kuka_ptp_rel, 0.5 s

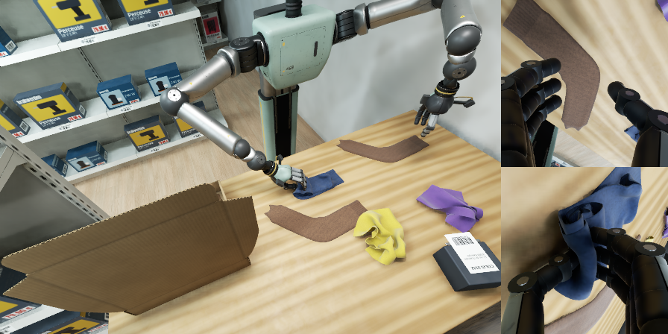R joints 86 68 -121 113 -16 6 61, 496 -189 30, 30 66 -69, 26 64 72, 10, tips 0 -12 143, 23 12 145, 0 16 146, -23 13 145. L joints 120 45 -124 97 -75 19 -86, 550 310 182, 0 0 -100, 71 -71 0, 50, tips 0 35 145, 23 -33 147, 0 -33 146, -23 -33 147. Torso joints 735. Base. Camera 983 -494 805, -65 15 -74, 35 93 -12

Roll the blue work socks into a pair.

R: PTP_REL {A1 8.42, A2 -7.62, A3 -0.01, A4 1.77, A5 -15.84, A6 -5.63, A7 8.50}
R: GRIP(0.0)
L: PTP_REL {A1 -0.05, A2 0.02, A3 0.00, A4 0.07, A5 0.06, A6 -0.08, A7 0.07}
